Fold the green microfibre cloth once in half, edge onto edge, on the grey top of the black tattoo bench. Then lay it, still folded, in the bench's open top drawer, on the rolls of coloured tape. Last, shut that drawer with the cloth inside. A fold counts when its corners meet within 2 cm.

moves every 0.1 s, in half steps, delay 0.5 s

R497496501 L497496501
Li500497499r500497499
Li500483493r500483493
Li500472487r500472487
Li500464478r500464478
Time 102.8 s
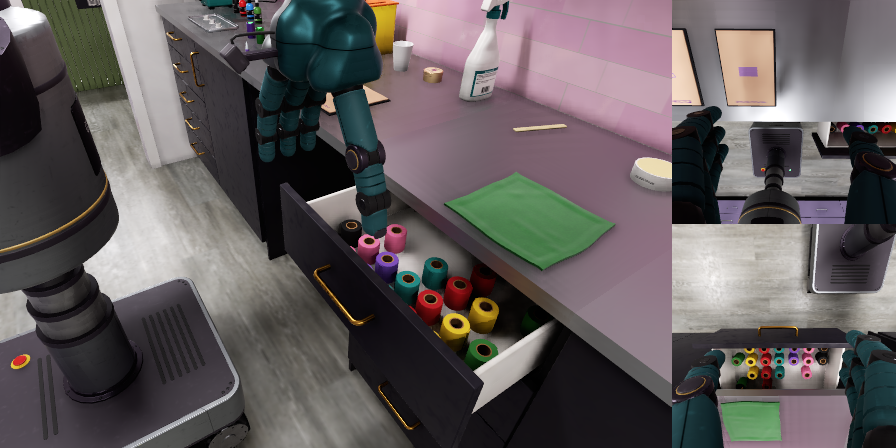C537 R499577384500600500447500585201t500381732i537616735m500616735r463616735e438399362 L503568504501600500552500415202t500620732i537383734m500383734r463383734e409419503

Li500474482r500474482
Li500481485r500481485
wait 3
Ri500504499r500504499
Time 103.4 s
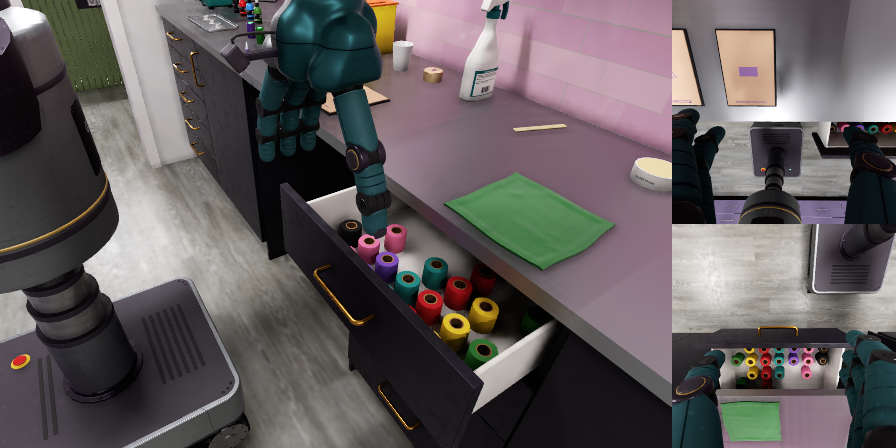C537 R499577384500600500447500585201t500381732i537616735m500616735r463616735e438399362 L503568504500600500552500415202t500620732i537349717m500383734r463349717e409419503

Ri500517493r500517493
Ri500527487r500527487
Ri500531483r500531483
Ri500522486r500522486
Ri500520485r500520485
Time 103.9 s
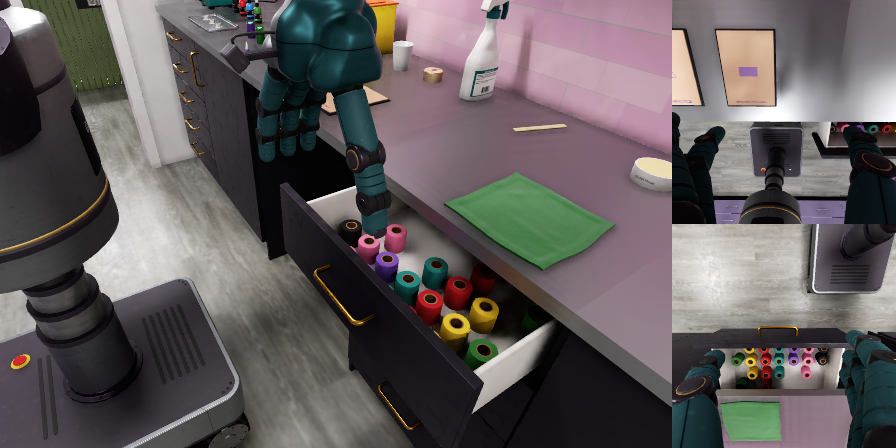C537 R499577384500600500447500585201t500381732i537617735m500616735r463617735e438399362 L503568504500600500552500415202t500619732i537336707m500383734r463336707e409419503

Ri500513489r500513489
hold
Rt500501500 Lm500501500
R508498497503508499500t500506500m500494500 L501500486501508496500t500494500m500506500
R528500490508518497500t500511500m500489500 L512504464506518491500t500488500m500512500
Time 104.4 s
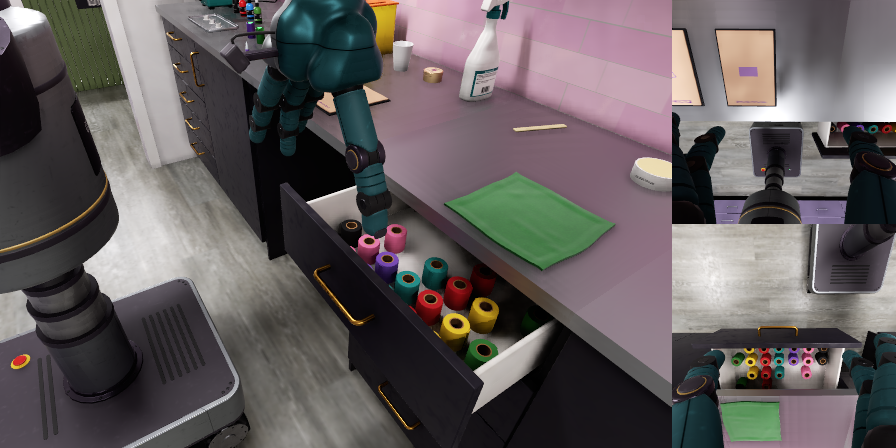C537 R499577384500600500447500585201t500381732i537653716m500616735r463653716e438399362 L503568504500600500552500415202t500619732i537336706m500383734r463336706e409419503

R545502484512526496500t500511500m500489500 L520508444510528487500t500489500m500512500
R550502481514530497500t500509499m500489499 L525508432510532485500t500491500m500511500
R550504481514532497500t500507499m500489499 L524508430511534483500t500493500m500511500
R551502486515532495500t500506500m500489500 L525508432511534483500t500494500m500511500
R551502486515532495500t500507500m500488500 L524508434511534483500t500494499m500511500
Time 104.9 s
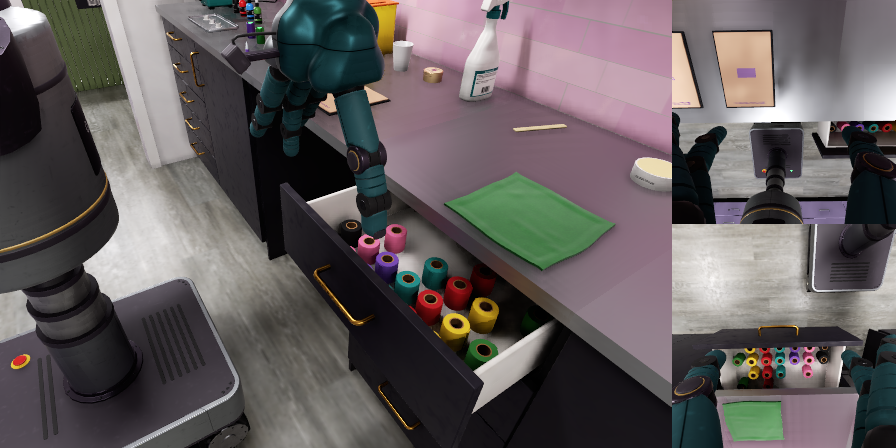C537 R500578383500600501450499587199t500385732i537659711m500612735r463659711e438399362 L504568502502600500549499413199t500615732i537336706m500388735r463336706e409419503

R549502485513532494500t500508500m500487500 L524510434511532483500t500493499m500511500
R550502483514532493500t500508500m500488500 L526508435511532483500t500492500m500511500
R550502483514532493500t500508500m500488500 L526508435511534483500t500491500m500511500e510504454
R550502483516530493500t500508499m500487500 L524508434509534484500t500491500m500512500e510506454
R551502486513530494500t500509499m500488500 L524510434509534484500t500491500m500512500e511508444
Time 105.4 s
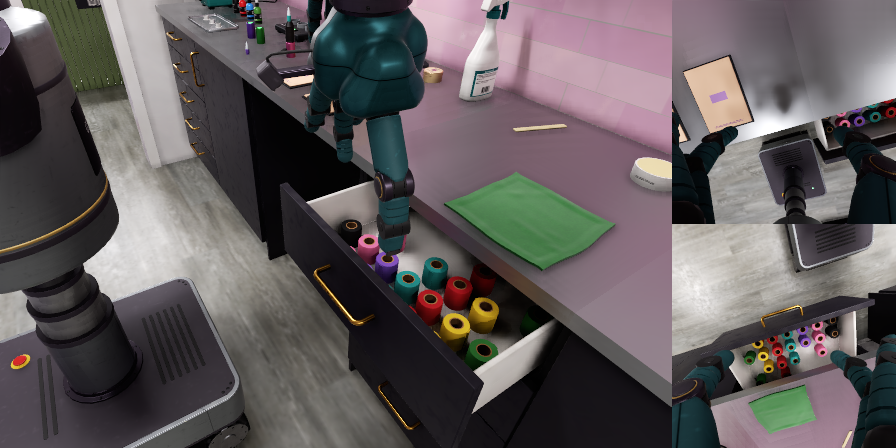C537 R515579379505599514479488597163t500399732i537659711m500591735r463659711e443405355 L512572484518598507518504402163t500601733i537336706m500409735r463336706e410416489

R549502485513532494500t500510500m500488500 L524510434509534482500t500491500m500512500e510508437
R549504485513532494500t500510500m500488500 L526508435511534483500t500491500m500512500e510510433
R550504483516532493500t500510500m500488500 L524510434511532483500t500490500m500512500e510514426
R551502486514530493500t500511500m500495500 L526510435511532483500t500490500m500512500e509518418
R550502483513532494500t500511500m500495500 L525510437509532482500t500489500m500505500
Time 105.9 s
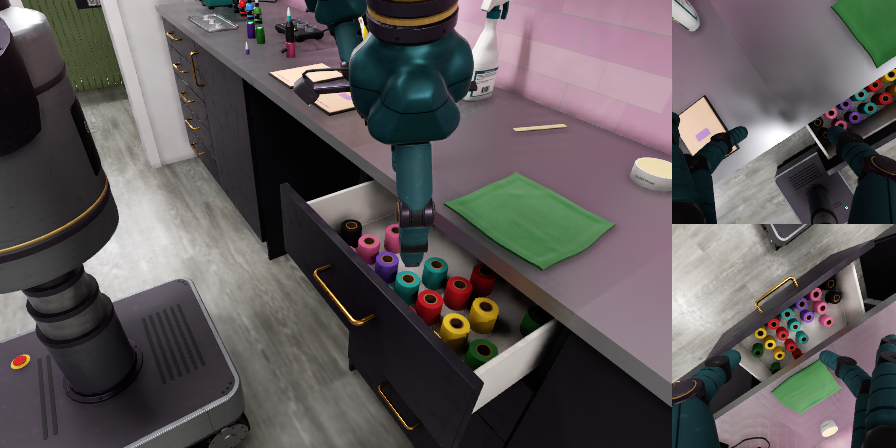C537 R529581375513596523506476597130t500412732i537659711m500571734r463659711e447410349 L520575466533594508489512401133t500589732i537336706m500427735r463336706e411416476

R548502487513532494500t500510500 L525508437509534482500t500490500m500505500
R549502485514532493500t500511500 L524508439511534483500t500490500
R548502487514530493500t500512500 L525508437511532483500t500489500
R549502485513532494500t500501500m500497500 L525510437511532483500t500488500
R548502487515532495500t500503500i500503497m500492499r500503497 L527510438510532480500t500500499m500502500
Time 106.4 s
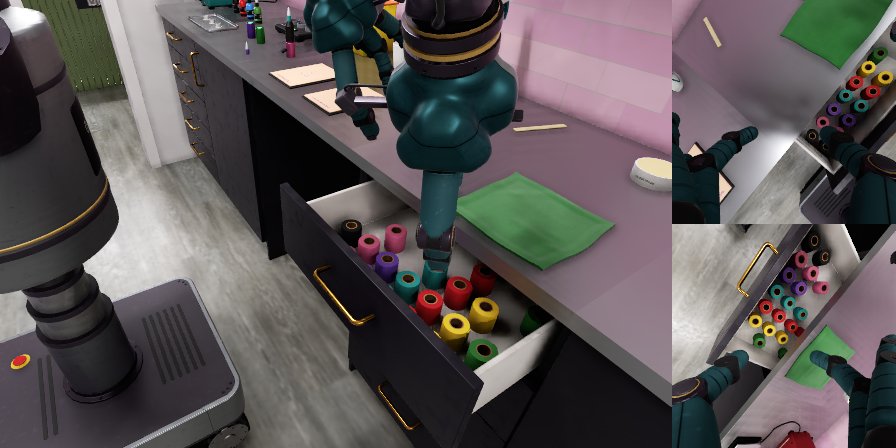C537 R544583371524593529533465588102t500427732i537659711m500558734r463659711e450416344 L527579449548587504462525411102t500575732i537336706m500444735r463336706e412418458

R548504487513532494500t500504500i500505495m500499500r500505495 L529510438510534480500t500498499i500503503m500507499r500503503
R548502487514532493500m500502500 L527508438512532481500t500497500i500499500m500501500r500499500e493568387
R544506492514530493500t500501500m500503501 L528510440511532483500t500495500e494572396
R541510495514532493500t500503500i500504496m500502500r500504496 L528514440511532483500t500495500i500499499m500497500r500499499e496578406
R535518499511526494500m500501500 L530520447509530482500t500499500i500501501m500502500r500501501
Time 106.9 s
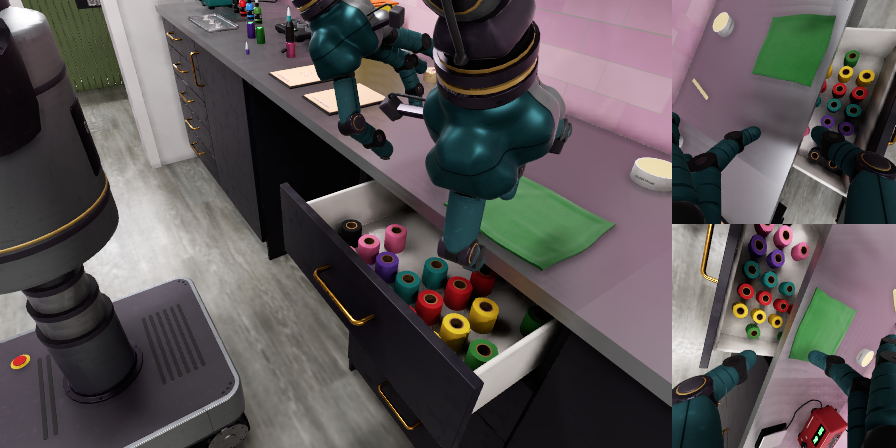C537 R557584367535588531555454569087t500437732i537658712m500552734r463658712e453422338 L534582432560580494442539429085t500561732i537336706m500447735r463336706e411426434

R527526507508518497500i500504496r500504496 L528528457509524484500t500497500i500501500m500499500r500501500
R520534514503510497500t500501500i500508493r500504496 L528534468504514489500t500498500i500500499r500500499
R513540520r500504496 L526542474500506494500i500499499r500499499
R504546523r500504496 L524548482e522568483
R499546525i500506494r500506495 L522550487
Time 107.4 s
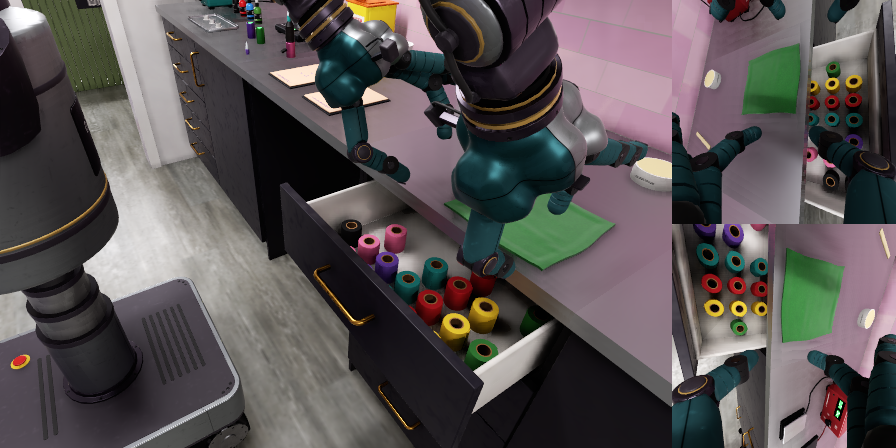C537 R570588364547583530569445546084t500442732i537656714m500554734r463656714e456430332 L542587416566573482430553453081t500557732i537336707m500449735r463336707e410441413

R495542524 L519546490
R496534522501500498500 L517540494
R496520516i500506494r500506494 L510528497
R495508507i500506494r500506494 L503510499
hold
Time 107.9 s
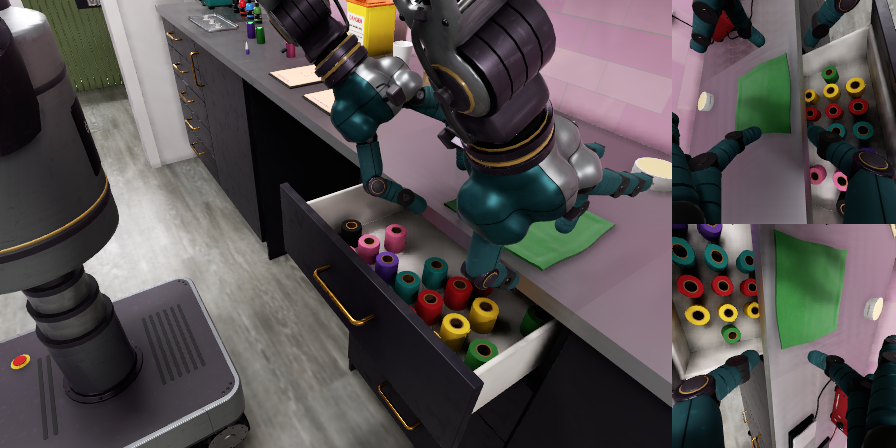C537 R574598368548583529571444542083t500442732i537661710m500554734r463652717e460438330 L549597409568570478428556459080t500556732i537335706m500448735r463335706e414453408

R496494500r500505496
hold
Rr500506494
Rr500506494
R497492503r500506494 L497494503
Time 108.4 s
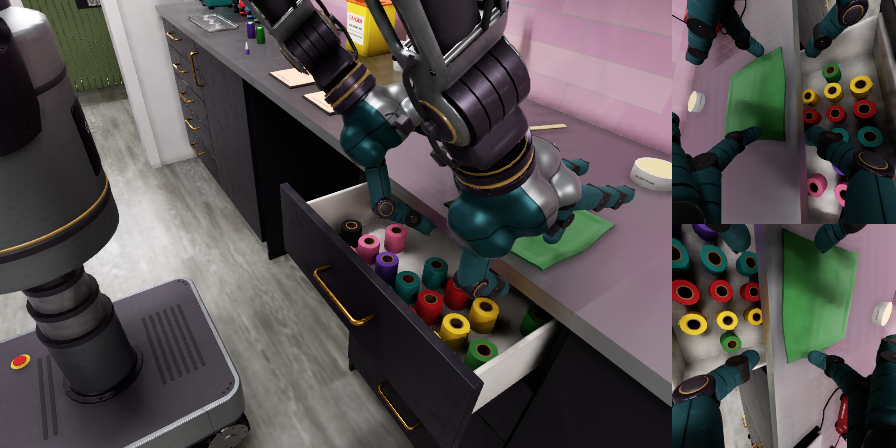C537 R574605371549582529571443542083t500442732i537660711m500554734r463654715e463446327 L552605407568570478429557458080t500556732i537335706m500448735r463335706e417463408

R495492502r500511490 L497492503
hold
Rr500506494
Rr500505495
R497496501r500505495 L496498499
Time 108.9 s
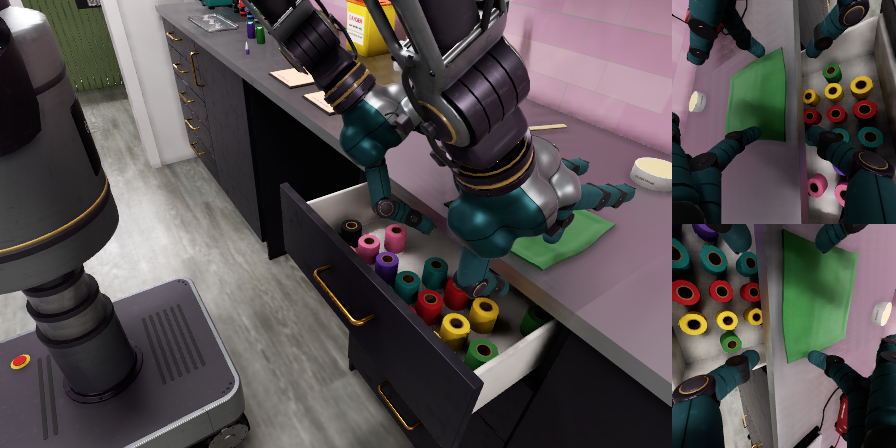C537 R574605371549582529571443542083t500442732i537660711m500554734r463656714e463446327 L552605407569570479429557458080t500556732i537335706m500448735r463335706e417463408

R495504502r500506494 L494506493
R492514503r500506494 L494516487
R493520501r500506494 L495522485
R495518502r500506494 L497520486
R496512500 L496514494
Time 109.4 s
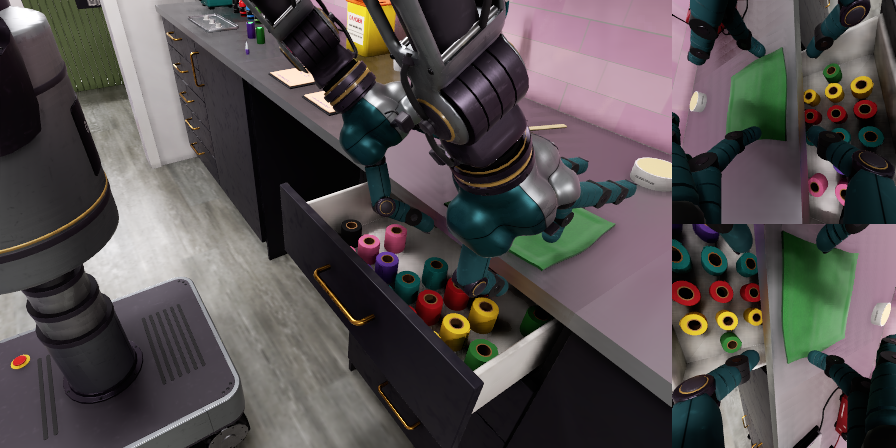C537 R573604371549582529571443542083t500442732i537660711m500554734r463660711e463445327 L552605408569570479429557458080t500556732i537335706m500448735r463335706e417463408

R494506500 L496506499
R496502500 L497502501
R497500501
R497500501 L497502501
R497500501 L497502501
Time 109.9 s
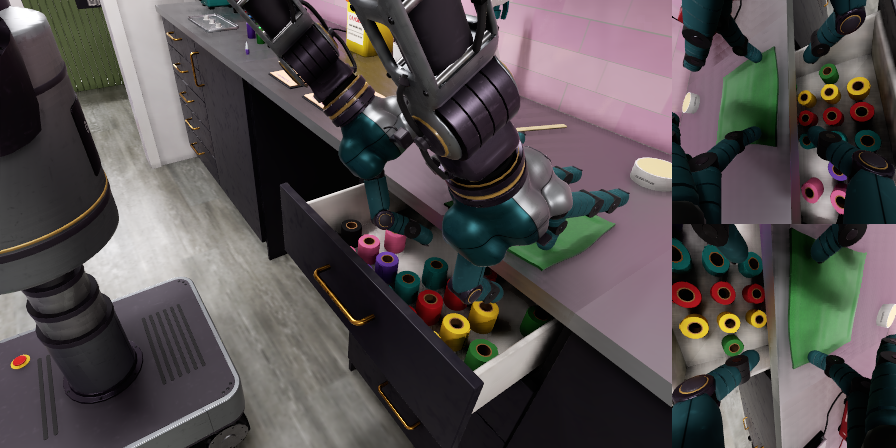C537 R573609372549582529571443542083t500442732i537660711m500554734r463660711e464449325 L552610404568570479429557458080t500556732i537335706m500448735r463335706e417467406

R497500501 L496502500
R497500501 L496500500
R496500500
L497500501
R497498501
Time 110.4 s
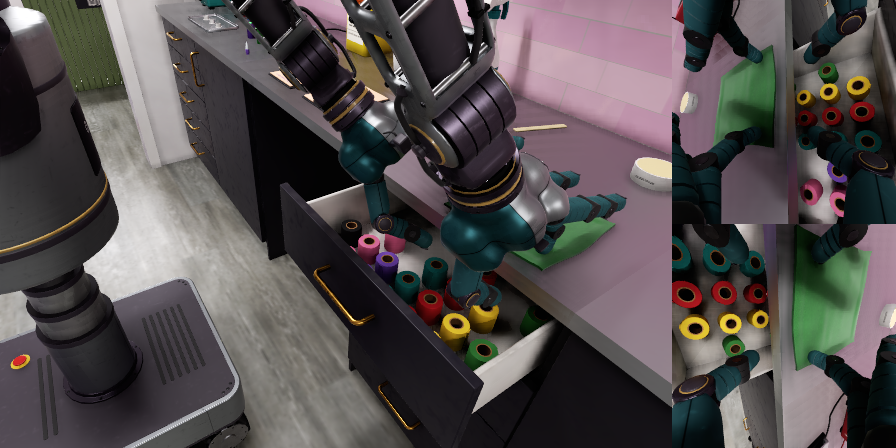C537 R573611372549582529571443542083t500442732i537660711m500554734r463660711e464451324 L552611404568570479429557458080t500556732i537335706m500448735r463335706e418469406

hold
hold
hold
Lm500502500
R496498500
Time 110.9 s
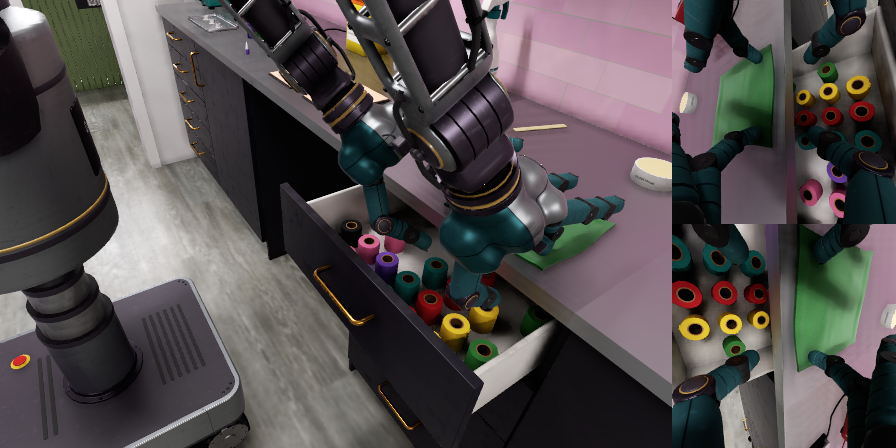C537 R573612372549582529571443542084t500442732i537660711m500555734r463660711e464452324 L552612404569569479429557458081t500556732i537335706m500447735r463335706e418470405

R496500500 L497500501
hold
hold
hold
R492498499 L492500499
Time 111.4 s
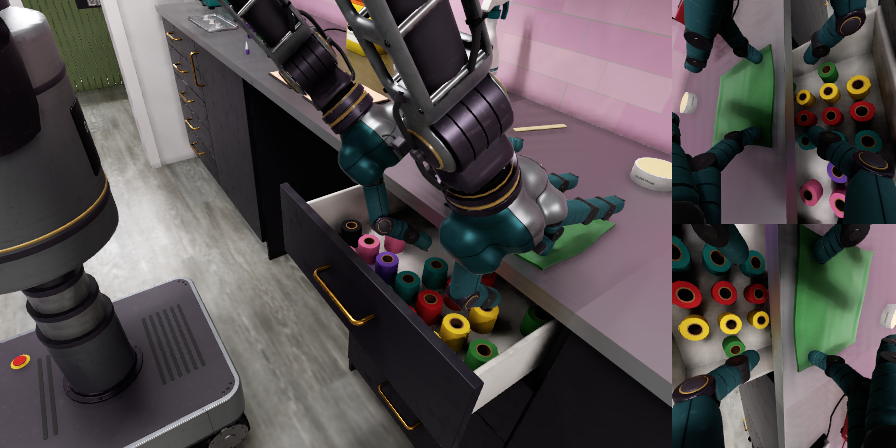C537 R573612372549582529571443542084t500442732i537660711m500555734r463660711e464452323 L552612404569569479429557459081t500556732i537335706m500447735r463335706e417470405

R483500495m500498501 L483500495
R470500488 L471500491m500503500
R461498484m500496500 L464498488m500505500
R455498482m500494499 L460498486
R455498484m500493499 L458500486m500506499
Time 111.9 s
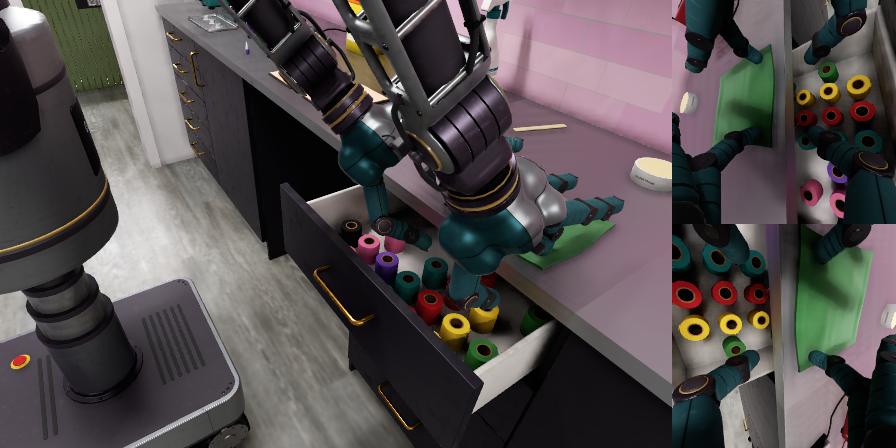C537 R572612372549582529571443542085t500442732i537660711m500556734r463660711e464453323 L552612404569569479430558459081t500556732i537335706m500447734r463335706e417470405

R459500484 L462502487
R465500486m500494500 L466502489
R473500492m500494499 L475502492
Rm500493499
hold
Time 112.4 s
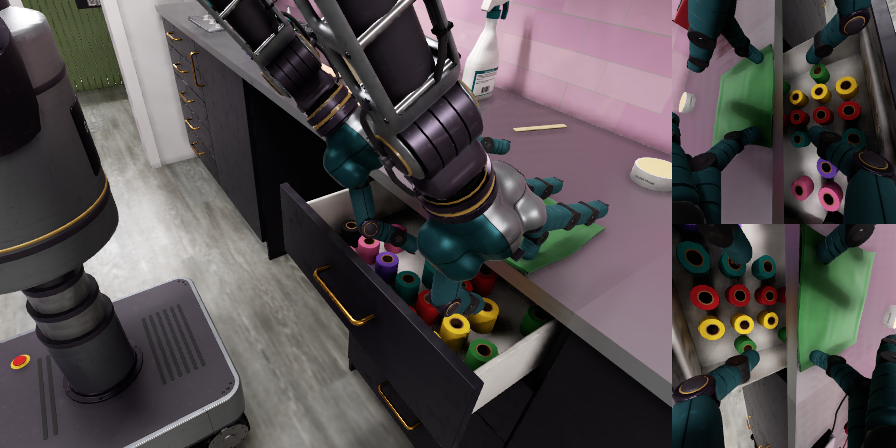C537 R565612369550582529570443542086t500442732i537660711m500557735r463660711e459452317 L545612402569569479430558458081t500556732i537335706m500446735r463335706e414469400

Lm500505500
hold
Rm500494500
hold
Lm500506500
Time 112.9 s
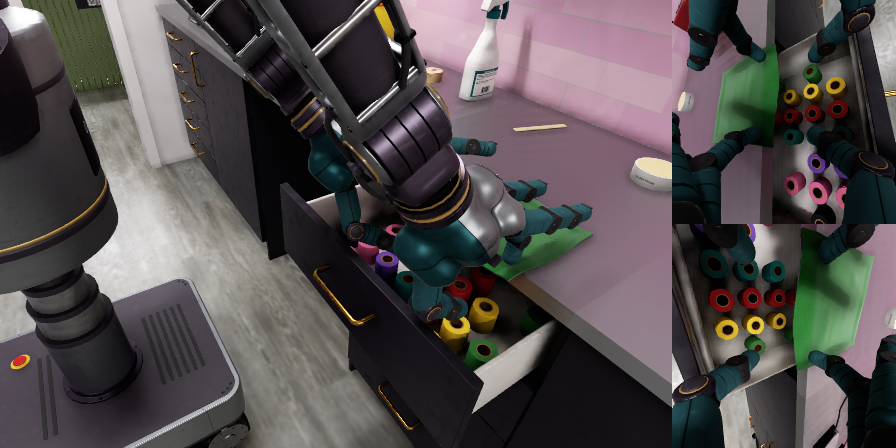C537 R559612367550582529570442542084t500442732i537660711m500555734r463660711e454453311 L539612401569569479430558458081t500556732i537335706m500447734r463335706e410468396

L495502496e518490526
Le529476546
R496502499 Le537470560
Le539470565
Lm500506499e539472569
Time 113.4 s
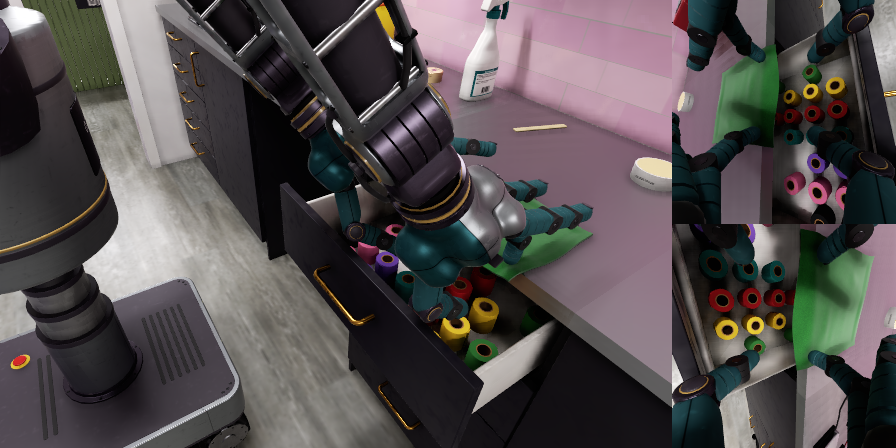C537 R559612367550582529570442542084t500442732i537660711m500555735r463660711e454453311 L539612400569569479430558458081t500556732i537335706m500447735r463335706e410468396

Le538476571
Lm500506499e537480570
Le535484568
L494502500e529490552
Le519498533
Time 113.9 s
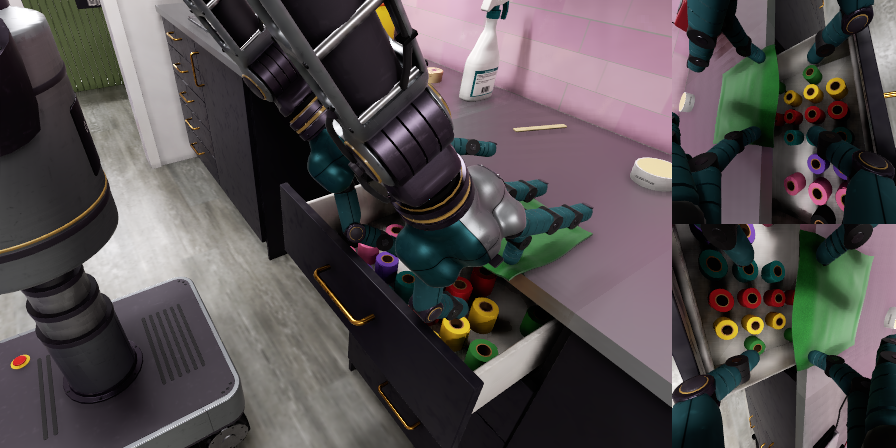C537 R559612367550582529570442542084t500442732i537660711m500555735r463660711e454453311 L539612400570569479430558458081t500556732i537335706m500447735r463335706e414463403

hold
R495502496e515498517
Re516496519
hold
hold
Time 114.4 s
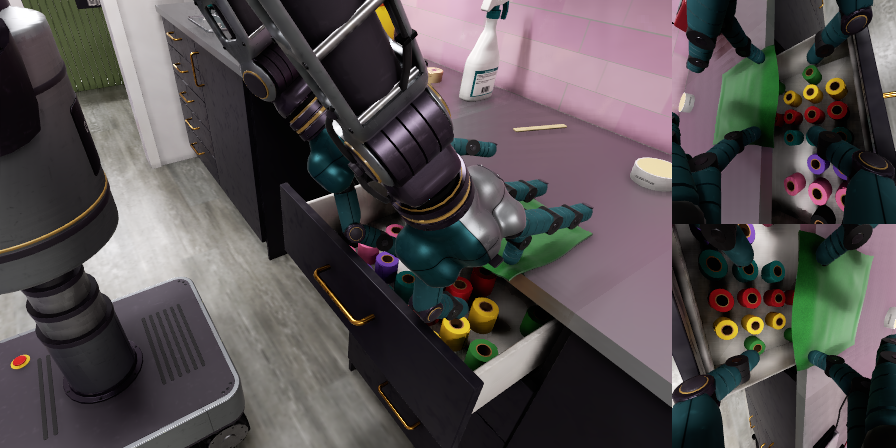C537 R559612367550582529570442542084t500442732i537660711m500555735r463660711e453453311 L539612400570569479430558458080t500556732i537335706m500447734r463335706e420457415

hold
hold
Re516498519
hold
Lm500507500
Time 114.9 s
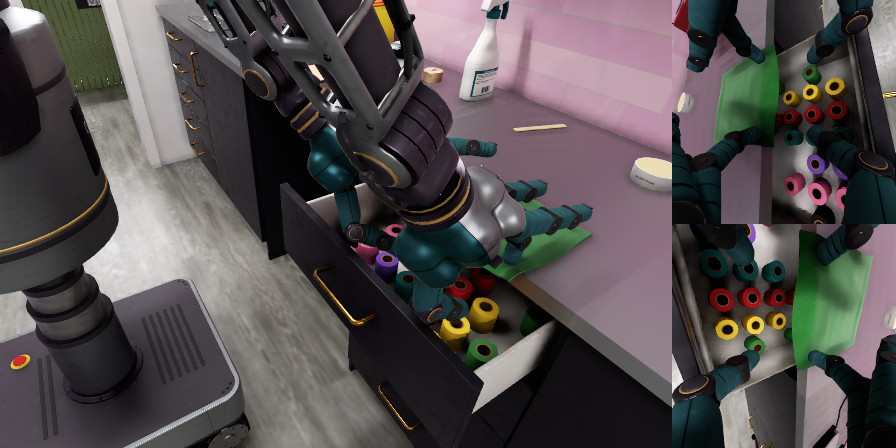C537 R559612367550581530570442542084t500442732i537660711m500555735r463660711e454452312 L539612400569569479430558458080t500556732i537335706m500447734r463335706e420457416

hold
Rm500493499
Re515498517
hold
hold
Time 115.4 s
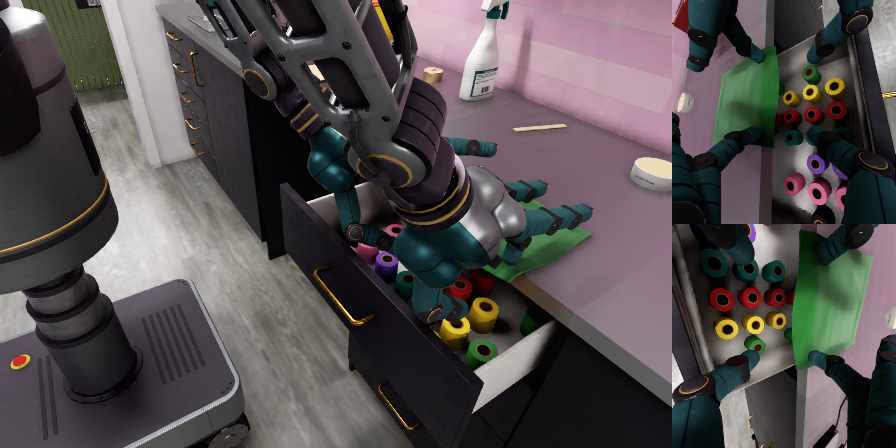C537 R559612367550581530570442542084t500442732i537660711m500555735r463660711e455451313 L539612400569569479430558458080t500556732i537335706m500447734r463335706e420457416

R505496504505500493500e502516494 L504498506507500494500
R513488510511500483500m500494500e489536468 L513490511513500484500m500506499
R520484514517500474500m500496500e475558443 L517486511517500474500
R520480514518500471500m500500501e473568438 L517478511518498471500m500501500e456566409
R513484511513500479500m500504501 L509484510513498479500m500496500e477544450
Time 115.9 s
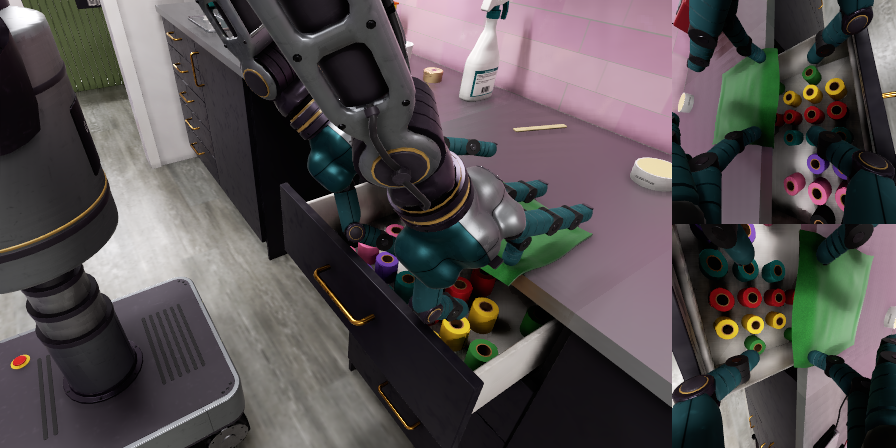C537 R559612367550581530570442542083t500442732i537660711m500554734r463660711e456450315 L539612400569569479430558458080t500556732i537335706m500448735r463335706e420457416

Rm500505500 L503488508m500495501e499516491
Lm500495500e513500516
R497498503 L499496502m500497500e514498519
R497498501m500501500e507506503 Le508502512
Re514498514 L496496499
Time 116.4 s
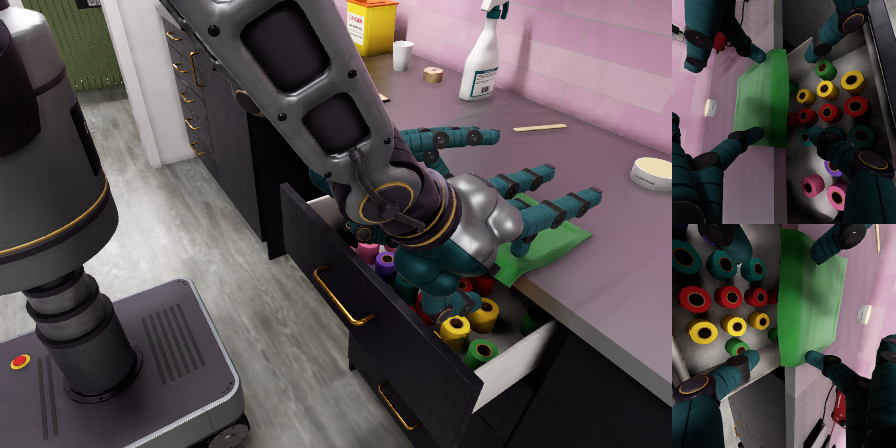C537 R564609369563568538558426535079t500442732i537659711m500550735r463659711e451459306 L544609403580558486441573466075t500556732i537336706m500452734r463336706e413466400

Rt500502500i500505496m500499500r500505496e515496517 Lt500498500m500501500
R500494504506500491500t500507500m500493500 L501494503506500491500t500493500m500507500e496526483
R505490504511500483500t500512500m500488500 L505492504512500481500t500488500m500512500e489544468
R502494501509500482500t500512500m500488500 L501494503511500483500t500488500m500512500e490542470
Rt500512500m500488500 L500492500t500488500m500512500
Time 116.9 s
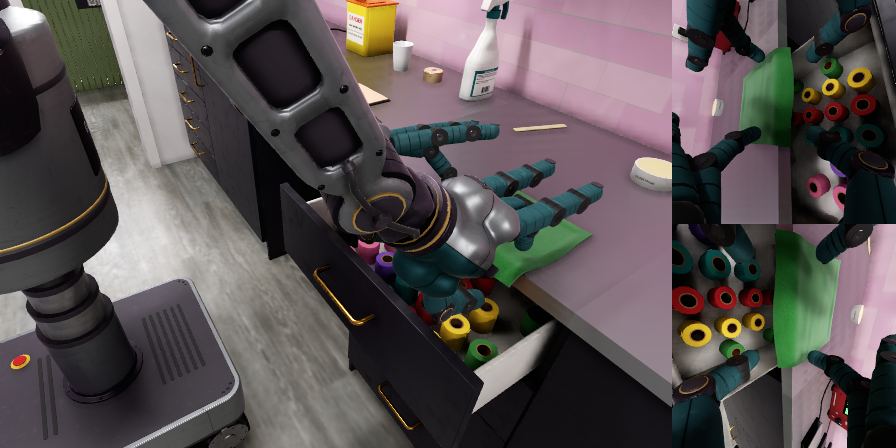C537 R564609369564567538557425534083t500442732i537659711m500554734r463659711e452458307 L544609403581557487442574467080t500556732i537336706m500447734r463336706e414465403

Rt500513500m500488500 Lt500488500m500512500
R496496505t500513500m500488500 L499496504t500488500m500512500
Rt500513500m500488500 Lt500488500m500512500
Rt500513500m500488500 Lt500488500m500512500
Rt500513500m500489500 Lt500492500m500505500
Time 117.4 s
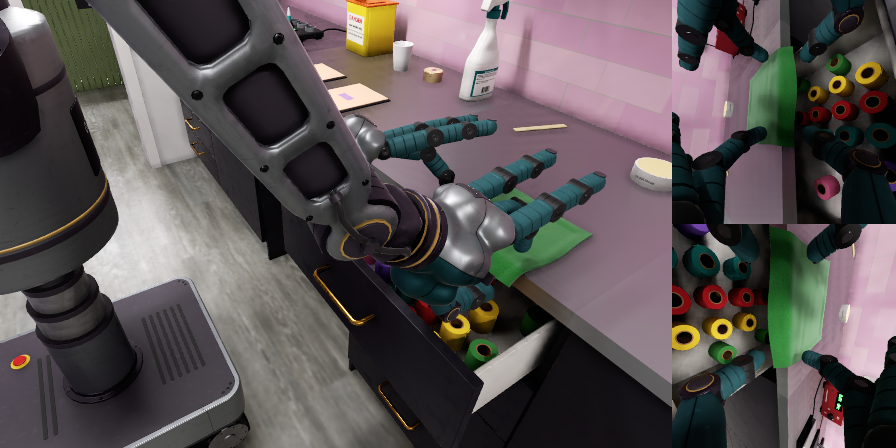C537 R565608370570558542550419530056t500455732i537664707m500540734r463664707e451463304 L545608403586550490449581471053t500543732i537336706m500461734r463336706e413469399

R497496501t500503499i500499501m500496499r500499501 L498496499t500496499i500503502m500506498r500503502
Rt500507498i500495504m500491497r500495504 Lt500492497i500510508m500512496r500510508
Rt500510496i500491508m500485494r500491508 L497498501t500490496i500510508m500516494r500510508
R497496501t500511497i500490508m500485495r500490508 Li500510508r500510508
Ri500490508r500490508 Lt500493498i500510507m500509497r500510507
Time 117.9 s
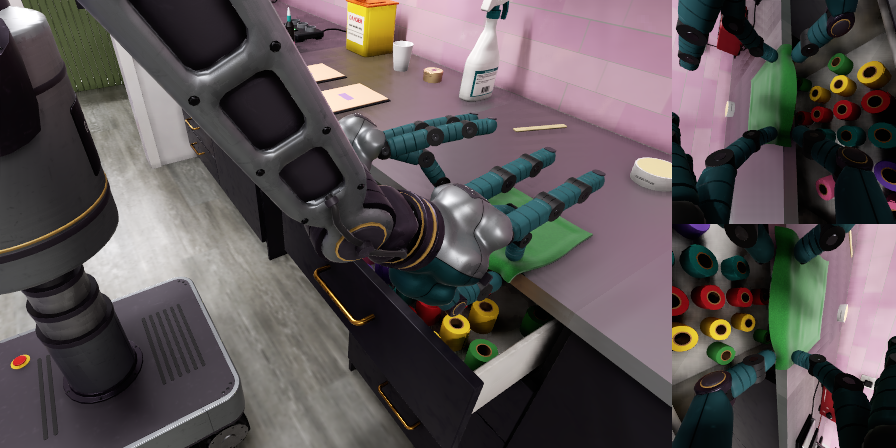C537 R565608370570558541550418530022t500473732i537664707m500523735r463664707e451463304 L545608404586550490449581471021t500527732i537336706m500478735r463336706e413470399

Rt500506498i500490508r500490508 Li500511507r500511507
Rt500507497i500489507m500489496r500489507 Li500511507r500511507
Ri500490507r500490507 Li500511507m500509497r500511507
Ri500492505r500492505 Lt500494498i500511506r500511506
Rt500507498i500492505r500492505 Li500511506m500510497r500511506
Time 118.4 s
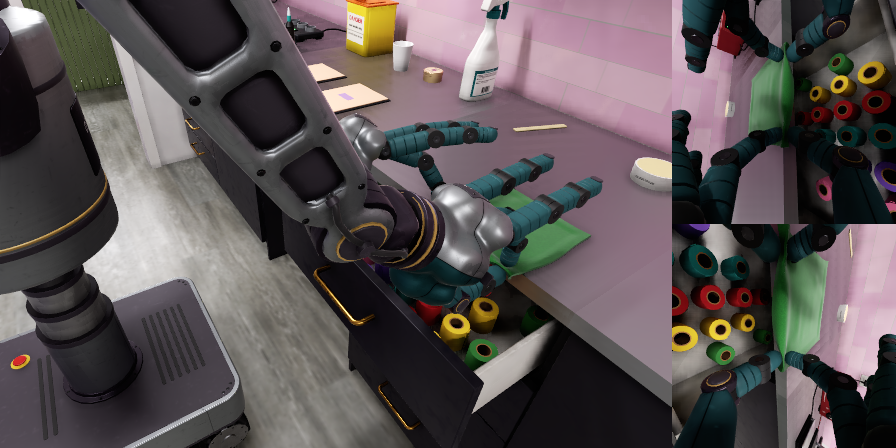C537 R565608370570558542550418530003t500482730i537653716m500513732r463653716e451464304 L545608404586550490449581471003t500519730i537349717m500487731r463349717e413470399

Ri500495503r500495503 Li500510505r500510505
Ri500496502r500496502 Li500508504r500508504
Lt500493498i500506503r500506503
R497498501t500507497i500498501m500488496r500498501
Ri500497501r500497501 Lm500510496
